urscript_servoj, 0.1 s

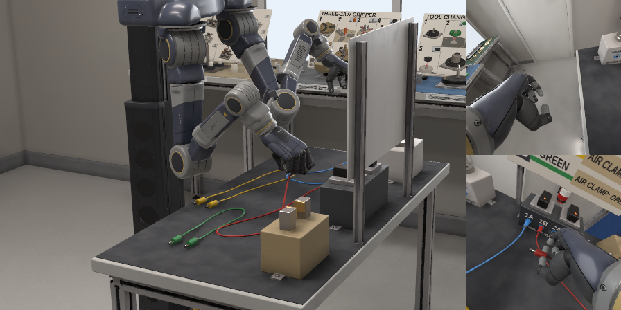R joints 41 8 -9 120 25 -97 -4, 408 -295 928, 2 27 -96, 98 -21 -4, 1, tips 18 35 105, 19 57 107, 7 45 63, -10 41 57, -22 41 52. L joints -25 43 70 128 -12 -115 -34, 400 305 1003, 8 -24 -97, -95 -31 0, 10, tips 17 -29 107, 18 -65 108, 6 -43 74, -10 -40 66, -21 -39 59. Torso joints 606. Base. Camera 906 -2071 1519, -34 90 -28, 94 34 -3
servoj([0.7189, 0.1405, -0.1624, 2.1000, 0.4345, -1.6865, -0.0683]) # right
rq_move(253) # right
set_thumb([0.018, 0.035, 0.105]) # right
set_index([0.019, 0.057, 0.107]) # right
set_middle([0.007, 0.045, 0.063]) # right
set_ring([-0.010, 0.041, 0.057]) # right
set_little([-0.022, 0.041, 0.052]) # right
servoj([-0.4389, 0.7500, 1.2265, 2.2310, -0.2061, -2.0032, -0.5924]) # left
rq_move(228) # left
set_thumb([0.017, -0.029, 0.107]) # left
set_index([0.018, -0.065, 0.108]) # left
set_middle([0.006, -0.043, 0.074]) # left
set_ring([-0.010, -0.040, 0.066]) # left
set_little([-0.021, -0.039, 0.059]) # left
set_torso([0.606])
set_base([0.000, 0.000, 0.0000])

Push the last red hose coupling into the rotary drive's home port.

servoj([0.5967, 0.1001, -0.2469, 2.1707, 0.2345, -1.6398, 0.2192]) # right
rq_move(255) # right
set_thumb([0.020, 0.051, 0.096]) # right
set_index([0.021, 0.043, 0.098]) # right
set_middle([0.007, 0.044, 0.063]) # right
set_ring([-0.010, 0.042, 0.056]) # right
set_little([-0.021, 0.041, 0.051]) # right
set_thumb([0.018, -0.029, 0.107]) # left
set_middle([0.006, -0.044, 0.074]) # left
set_ring([-0.010, -0.040, 0.065]) # left
set_little([-0.021, -0.040, 0.059]) # left
set_base([0.000, 0.000, -0.0002])
